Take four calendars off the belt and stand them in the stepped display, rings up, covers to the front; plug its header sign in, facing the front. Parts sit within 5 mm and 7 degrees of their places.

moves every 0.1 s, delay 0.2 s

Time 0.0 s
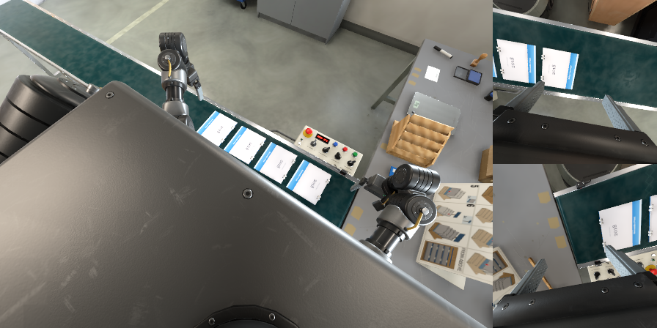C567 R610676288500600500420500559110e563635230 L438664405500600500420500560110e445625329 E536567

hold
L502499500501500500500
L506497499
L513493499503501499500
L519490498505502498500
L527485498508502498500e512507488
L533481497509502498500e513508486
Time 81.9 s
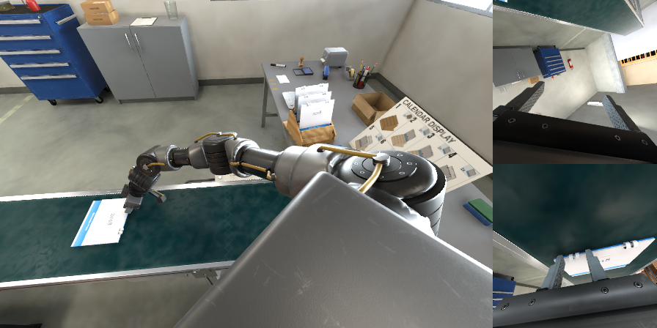C549 R384670345442581496507500400040e483594343 L361576286421522557441448438110e372607202 E454549

hold
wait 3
R498502501500500500460
R498503501
hold
hold
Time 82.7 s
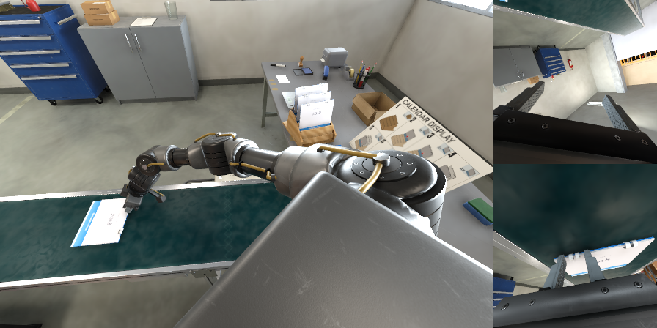C549 R383670345442581495508500400028e482594343 L361576286421522557441448438110e372607202 E454549

hold
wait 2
R500499500
R501495500
R506490500501499499500e505492510
R512485500501498499500
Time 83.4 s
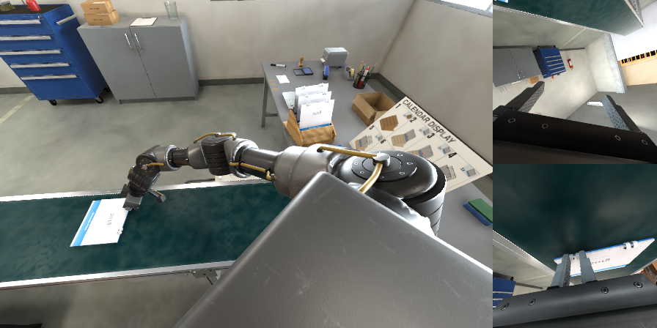C549 R383670345442581496507500400018e482594342 L361576286421522557441448438110e372607202 E454549

R522483499501496498500
R529482499501495498500
R538483501501493497500
R546485502501492496500
R554487504501490496500
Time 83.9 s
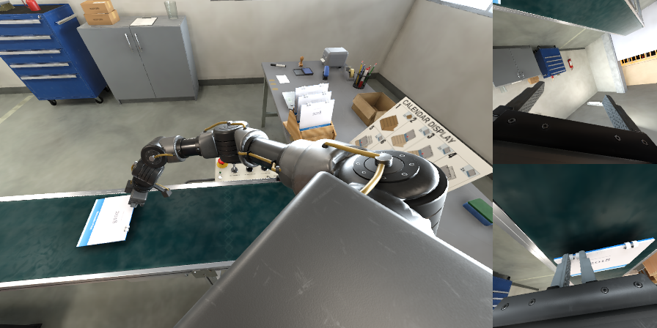C549 R393663345445583495513502401018e490591350 L361576286421522557441448438110e372607202 E454549

R557489504502490496500
R558491505502489496500
R559491504503489496500e546487521
R560489505503489497500e547485519
R561488505503489497500e548484517
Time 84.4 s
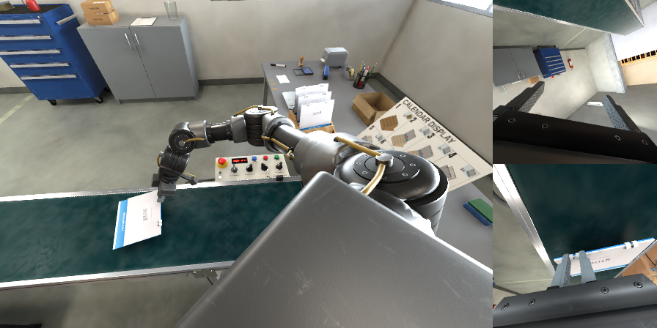C549 R417657346451587490528504404018e511587363 L361576286421522557441448438110e372607201 E454549

R560488506503489496500
R560489507503489496500
R559490507503488497500
R558490507504488497500
R559489508504488497500
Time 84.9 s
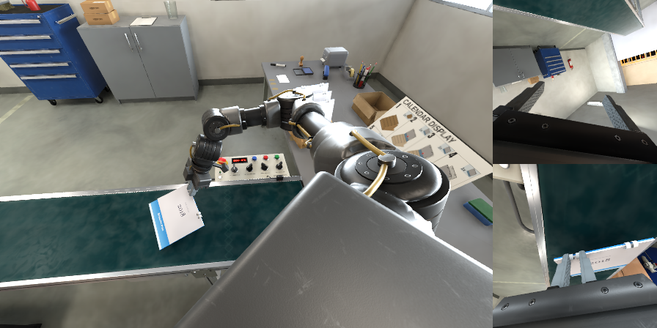C549 R450651349459590487547508412018e534579370 L361576286421522557441448438110e373607202 E454549

R558487509504489497500
R558487510505489497500
R556487510506488497500
R556488512506488497500
R556488513506488497500
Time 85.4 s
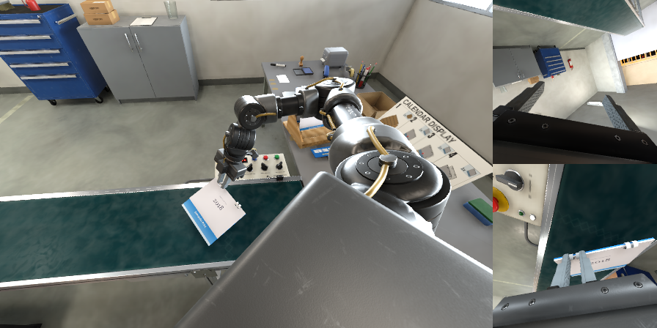C549 R479645353467593487564513424018e559570370 L361576286421522557441448438110e372607202 E454549

R555488513506488497500
R556488514507488497500
R556488517508488498500
R555488519508488498500
R555488519508488498500
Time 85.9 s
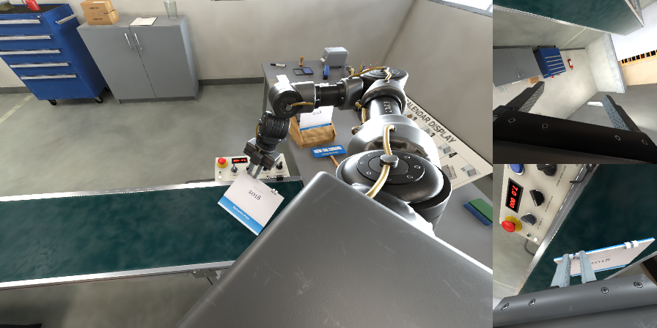C549 R507639360474596492579517441018e582561364 L361576286421522557441448438110e372607202 E454549

R555488519509488497500
R555488521510488497500
R554487523511487497500
R552487525512487497500e534485467
R551487526513487497500e528488467
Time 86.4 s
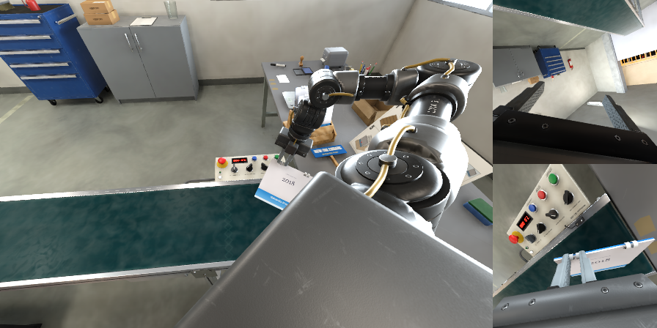C549 R535633369479598503591521463018e604551349 L361576286421522557441448438110e372607202 E454549

R548487528513488497500e526490468
R548487530514488496500
R544487531515488496500
R541486532516488496500
R538485534516488496500
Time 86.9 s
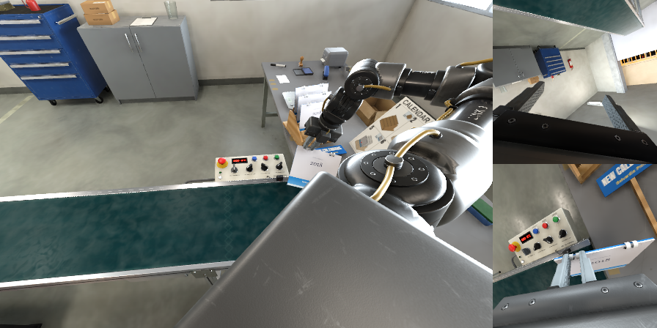C549 R558627382481596519597521487018e618545333 L361576286421522557441448438110e372607202 E454549

R534485535516489496500
R530486536517490495500e508501485
R525487536517491495500e506504489
R520488534516492495500
R516489532515493495500
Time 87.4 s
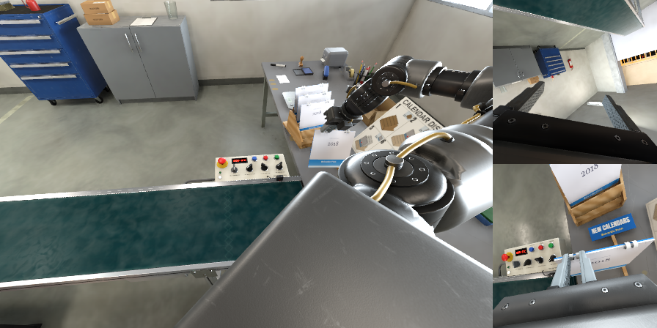C549 R578620401483588543598513513018e624542322 L361576286421522557441448438110e372607202 E454549

R511490527512494496500
R507492522510496497500
R505494516507497498500
R503496509505498498500
R501498504
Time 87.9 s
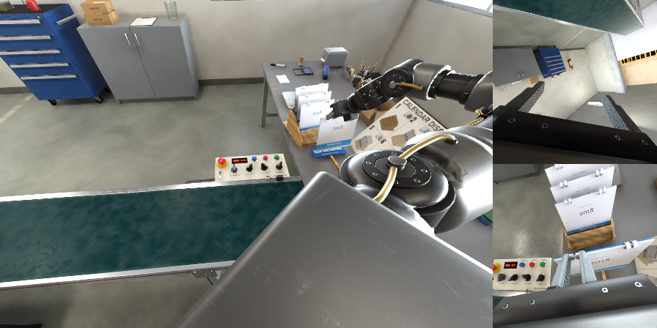C549 R585615415483578560597501525018e625543320 L361576286421522557441448438110e372607202 E454549

R500499501
hold
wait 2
R499500501500500501500
R499501502499501502500
R499502506499501503500
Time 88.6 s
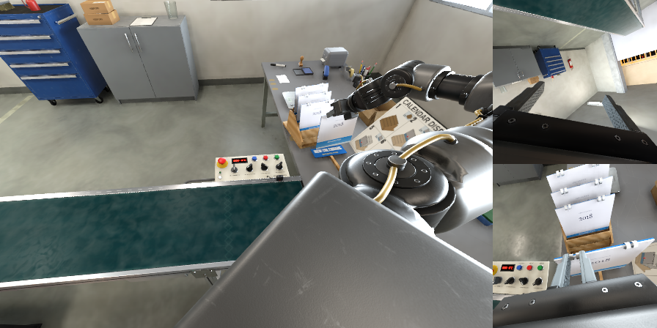C549 R585614416483577562596499527018e625543320 L361576286421522557441448438110e372607202 E454549

R498503510499501503500
R497503517499501503500
R494502522499501503500
R492500528
R491499531
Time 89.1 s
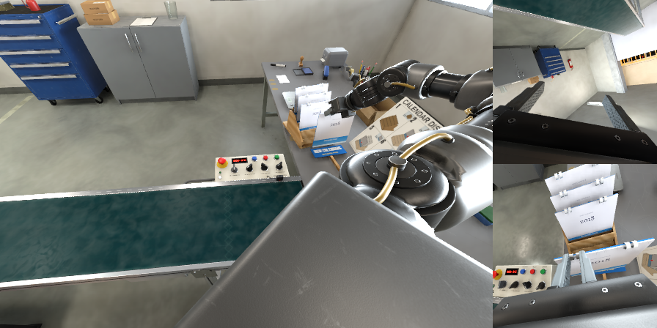C549 R585616421480577561597505525018e623544324 L361576286421522557441448438110e372607202 E454549

R490499533
R490500533
R490500531
R492500528
R494500524500501501500
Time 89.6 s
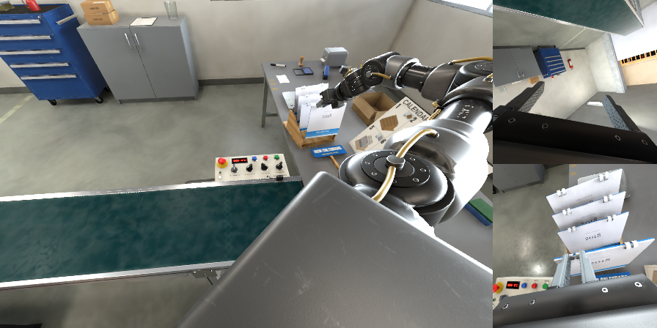C549 R580616438479577560597507525018e615547337 L361576286421522557441448438110e372607202 E454549

R497500520
R500502515500501502500
R502504510
R504504506500500502500
R503502503
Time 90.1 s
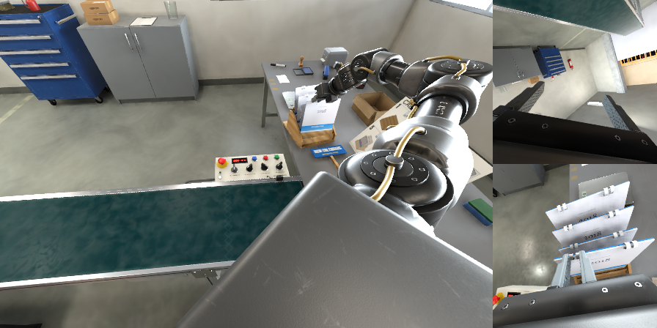C549 R578617448478577560597509524018e607550346 L361576286421522557441448438110e372607202 E454549

hold
hold
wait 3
R502500501501500501500
R503501501
R505502501501500501500
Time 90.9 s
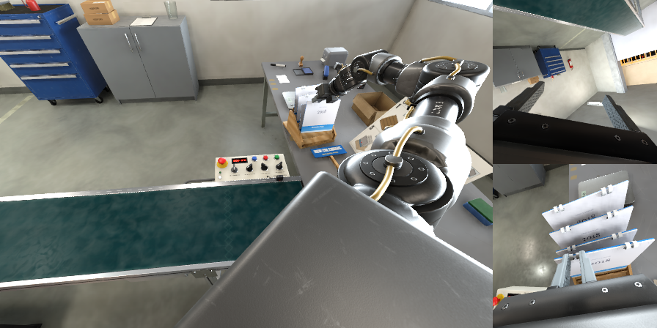C549 R579618450477577560597510524018e606551347 L361576286421522557441448438110e372607202 E454549

R506503501501500501500
R506505500
R504506498501500500500
R500508497502499498500
R497509497502499496500
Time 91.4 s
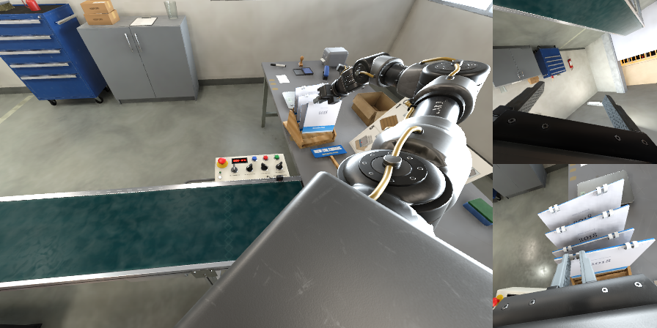C549 R581619450476576561596512524018e606551347 L361576286421522557441448438110e372607202 E454549

R495512497502499494500
R494514496502498493500
R494514494502498494500
R495512494502499495500
R497511494
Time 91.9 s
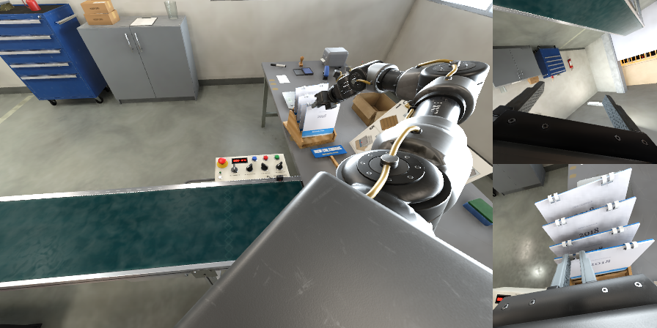C549 R580624449479575562597507525018e607551347 L361576286421522557441448438110e372607202 E454549

R498508495500500499500
R499505497
R500504498
hold
hold
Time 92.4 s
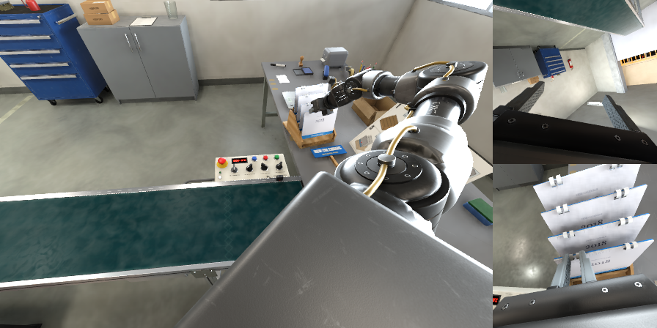C549 R578630446482575563596501527018e607552346 L361576286421522557441448438110e372607202 E454549

hold
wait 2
R500501499499500500522
hold
R500500500
hold
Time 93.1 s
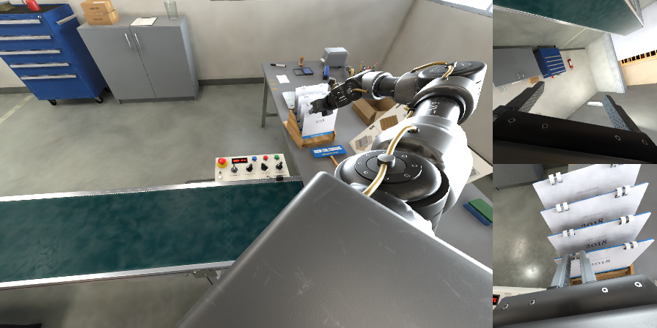C549 R578630446482575563596500527018e607552347 L361576286421522557441448438110e372607202 E454549

hold
hold
R500499499
R501497497
R503495494
R505493490501501500500
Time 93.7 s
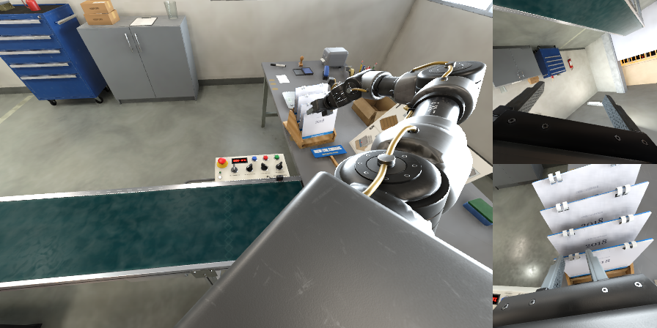C549 R578630446482576563596500527040e607552347 L361576286421522557441448438110e372607202 E454549

R508494485502503500500e515496486
R514497480503506501500e518496481
R519501476503508502500
R525505472504511502500
R529510469505513502500
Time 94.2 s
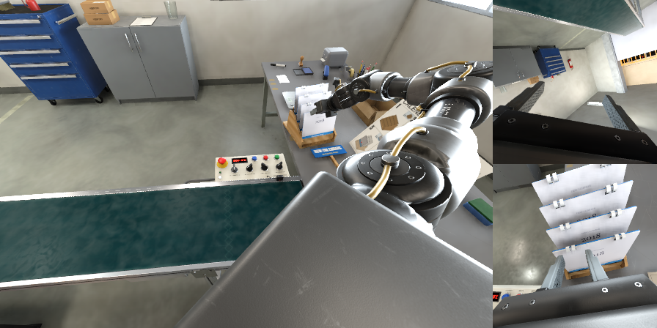C549 R581628440485574565597500522040e612550341 L361576286421522557441448438110e372607202 E454549

R531515469505515502500
R531519470505517503540e512499482
R530520472505518504500
R528519475504518504500
R527519477503519504500
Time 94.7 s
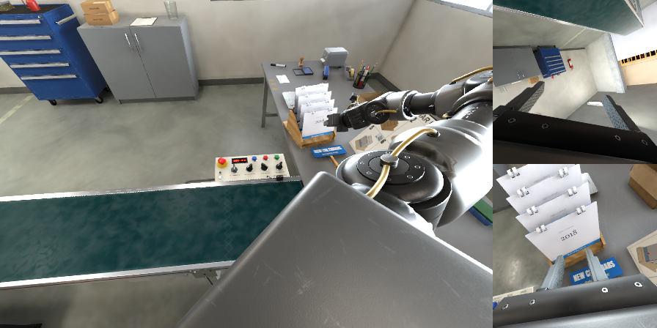C549 R594633426497569572600502502040e620546330 L361576286421522557441448438110e372607202 E454549

R524518480502519505500
R520518483501518505500
R517517486500518505500
R515517489499518505500e497509507
R512516491498519505500e496510509
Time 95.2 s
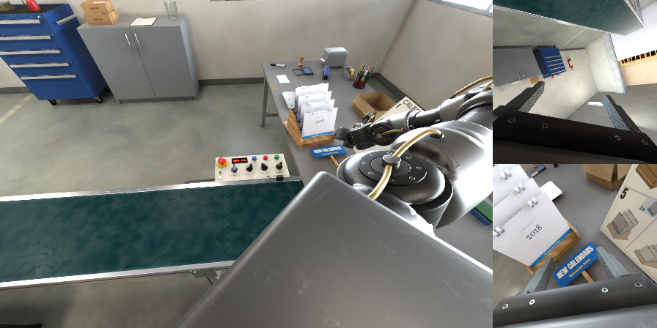C549 R608642414516565574595511470080e621548328 L361576286421522557441448438110e372607202 E454549

R509515493497518504500e493509511
R506513496497518504500e490509514
R504512498496518504500
R501512501495519505500
R499510504494518504500
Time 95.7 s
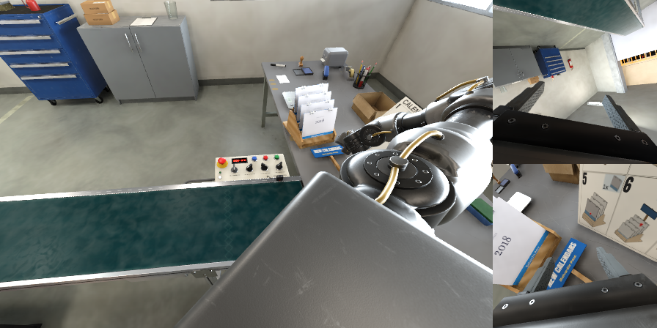C549 R614651409534569564578517439080e618552333 L361576286421522557441448438110e372607202 E454549

R496509507493518504500
R494508509493518503500
R491508512492518503500
R489507514491517503500
R487505515491517502500
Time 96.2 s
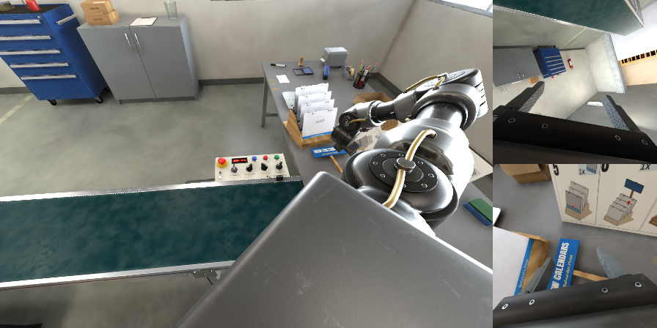C549 R614656411544577546556516419080e607556346 L361576286421522557441448438110e372607202 E454549

R487504514492515501500
R487502514493513501500
R489501512494511501500
R491501509495508501500
R494501506497505500500
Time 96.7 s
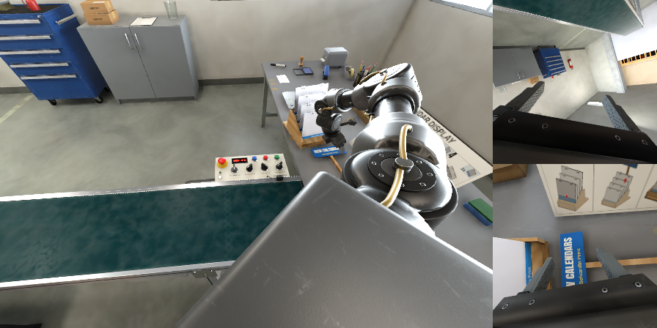C549 R609659418551583521530506405080e587560361 L361576286421522557441448438110e372607202 E454549

R497500503498503500500
hold
hold
hold
hold
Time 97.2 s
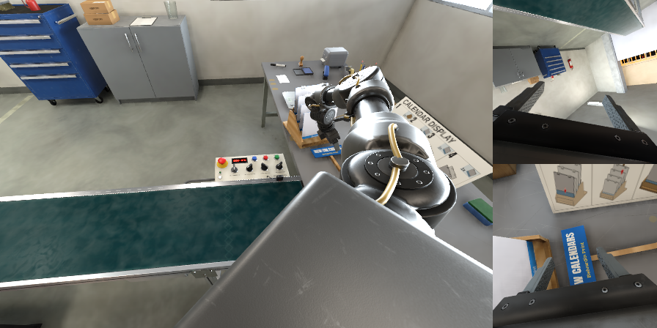C549 R605659422551585510519500402080e576564366 L361576286421522557441448438110e372607202 E454549

hold
R501502500
R502506500
R504512501
R505517501
R506521500
R506521500500501500500
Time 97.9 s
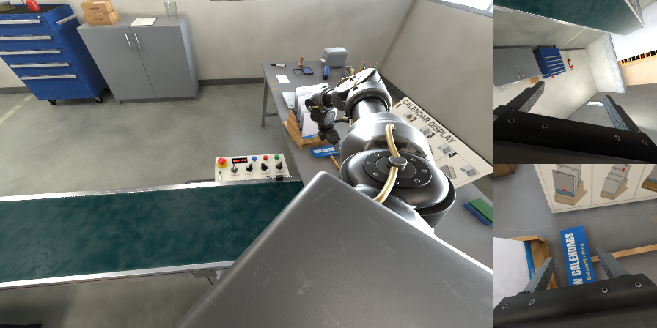C549 R606662422552585510520500402080e575566366 L361576286421522557441448438110e372607202 E454549

R506518501
R506513502
R505509501
R503506501
hold
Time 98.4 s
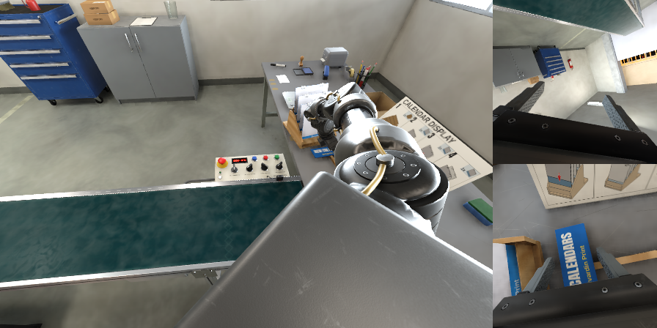C549 R610671422552585509519499402080e569575366 L361576286421522557441448438110e372607202 E454549

hold
hold
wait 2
R500500500500500500460
R500500500500500500460
R500500500500500500460
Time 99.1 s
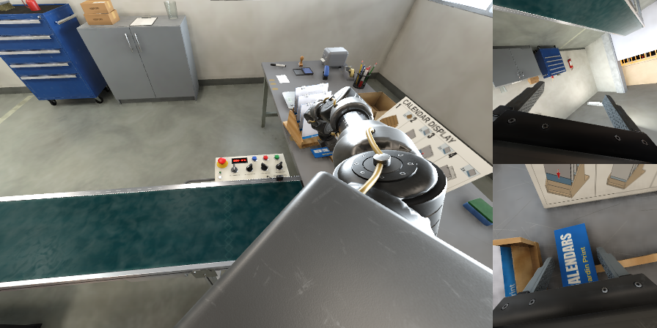C549 R610673422552585509519499402080e568577366 L361576286421522557441448438110e372607202 E454549

R500500499500500500460
R500500499500500500490
R500500500500500500490
R500500500500500500490
hold
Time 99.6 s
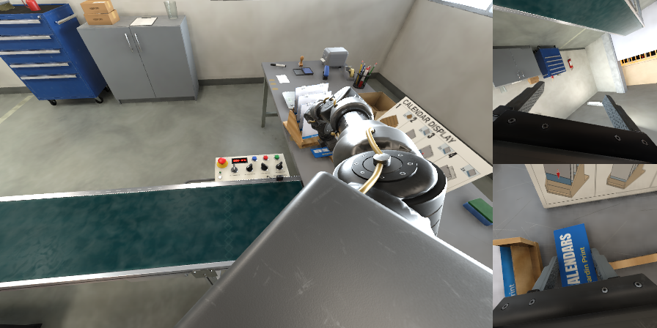C549 R610673422552585509519499402059e568577366 L361576286421522557441448438110e372607202 E454549

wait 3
R501497500
R501494500
R501489499
R500484499
R499477499501499500500
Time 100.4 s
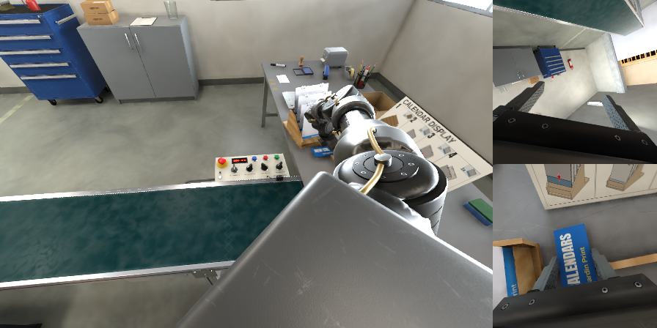C549 R611672422552585509519499402059e569576366 L361576286421522557441448438110e372607202 E454549

R496472499502499501500
R492468499504498502500
R487466500505497504500
R482466500508495505500
R478466501510494506500
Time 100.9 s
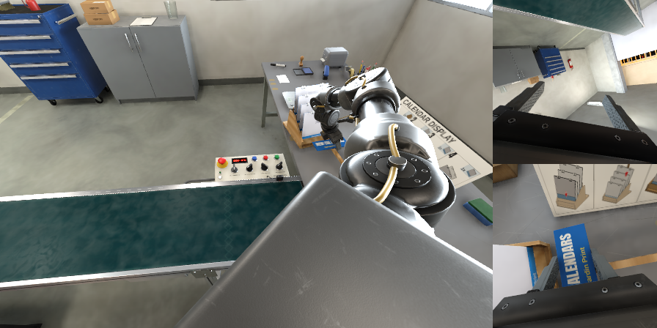C549 R608659422550585514521504402059e580564364 L361576286421522557441448438110e372607202 E454549

R474468502513493507500
R470469504515492508500
R468469505516492509500
R466468507517492509500
R465468508517493509500
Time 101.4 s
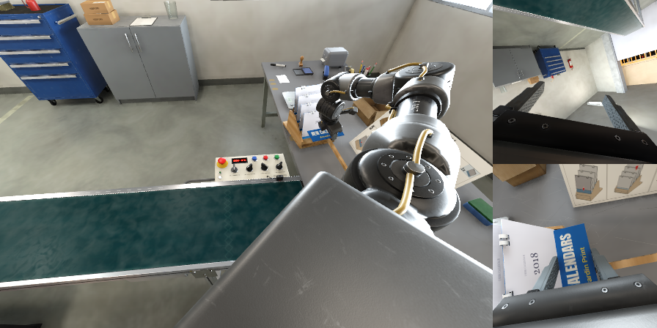C549 R596642423537585538531527409059e599555353 L361576286421522557441448438110e372607202 E454549

R464467510518494509500
R465467512518495508500
R464467515518496508500
R464467519519497507500
R463468522519498506500
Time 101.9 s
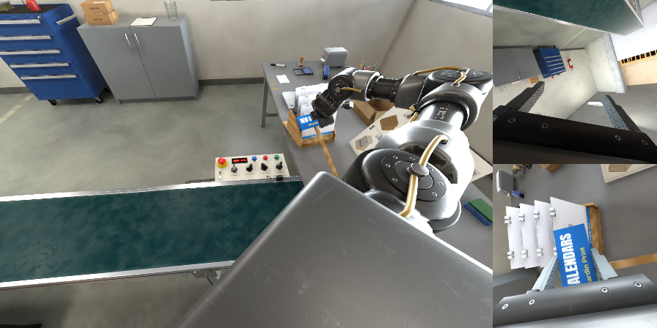C549 R580627428522575563534555423059e609554344 L361576286421522557441448438110e372607202 E454549

R462468526519499505500
R462468529519500505500
R463469533520501503500
R465470536520502502500
R467471538520502500500
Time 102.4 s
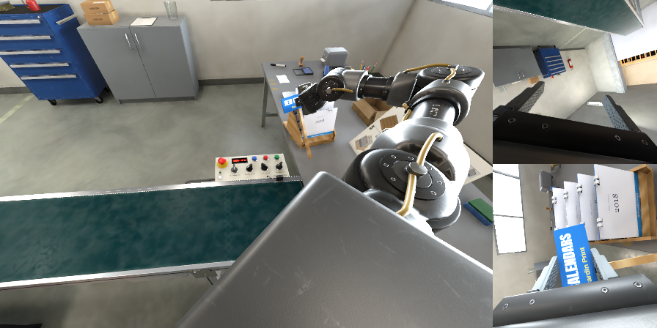C549 R560609441513549586528582449059e606553347 L361576286421522557441448438110e372607202 E454549

R467472540520503499500e463501528
R469475542520504497500e454501530
R470475545519505496500e446501531
R473479543517505495500e443502529
R476481539515505495500
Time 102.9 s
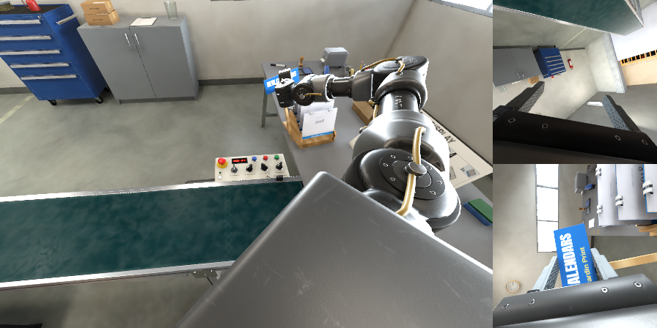C549 R543596462519517597528594478059e589554360 L361576286421522557441448438110e372607202 E454549

R481485532512504495500
R485489526510503495500
R490493518507502496500
R493496511504502497500
R497499505
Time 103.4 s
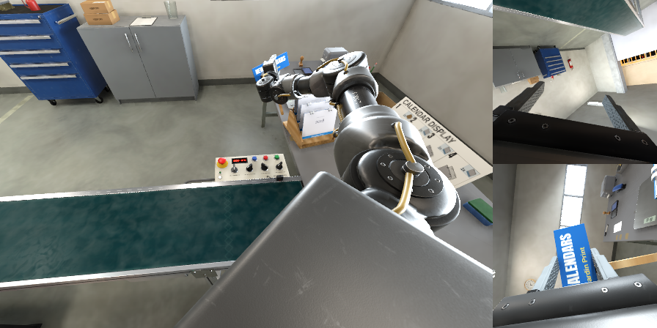C549 R533588479526494596534594497059e564557371 L361576286421522557441448438110e372607202 E454549

hold
hold
hold
hold
R506501502500500499500
R513502505500499498500
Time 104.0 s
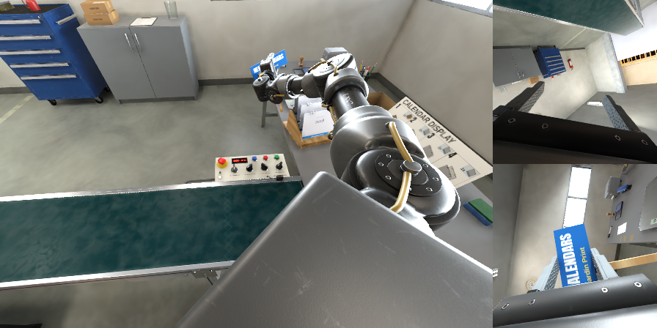C549 R532587481527491596536593498059e558558372 L361576286421522557441448438110e372607202 E454549

R523505508499499497500
R529507511497499496500
R533508513497498495500
R535508513497498495500
R534508511497499495500
